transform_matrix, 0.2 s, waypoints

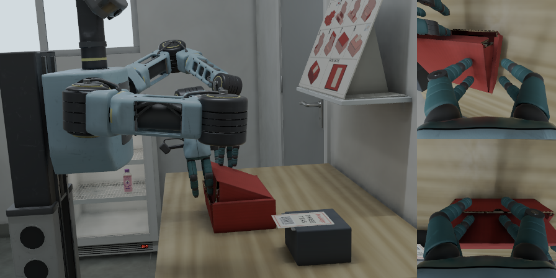R 296 -20 91, 7 0 -100, -5 100 0, 48, tips 18 -32 131, 19 32 132, -19 32 131, -19 -32 131. L 371 118 119, -8 -32 -94, -8 95 -31, 47, tips 18 32 131, 19 -31 131, -19 -31 131, -19 32 131. Base. Camera 263 -1207 433, 5 98 -18, 100 -6 -5
right matrix: -0.996 -0.046 0.072 0.296 -0.046 0.999 0.001 -0.020 -0.072 -0.002 -0.997 0.091; gripper: 0.048; thumb: 0.018 -0.032 0.131; index: 0.019 0.032 0.132; middle: -0.019 0.032 0.131; ring: -0.019 -0.032 0.131
left matrix: -0.993 -0.080 -0.082 0.371 -0.050 0.946 -0.320 0.118 0.103 -0.314 -0.944 0.119; gripper: 0.047; thumb: 0.018 0.032 0.131; index: 0.019 -0.031 0.131; middle: -0.019 -0.031 0.131; ring: -0.019 0.032 0.131
base: 0.000 0.000 0.000

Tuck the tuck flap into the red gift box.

right matrix: -0.996 -0.047 0.072 0.297 -0.047 0.999 0.003 -0.020 -0.072 0.000 -0.997 0.090; gripper: 0.047; middle: -0.019 0.031 0.131; ring: -0.019 -0.033 0.132
left matrix: -0.994 -0.079 -0.081 0.372 -0.049 0.946 -0.320 0.118 0.102 -0.314 -0.944 0.118; index: 0.019 -0.032 0.131; ring: -0.019 0.031 0.131
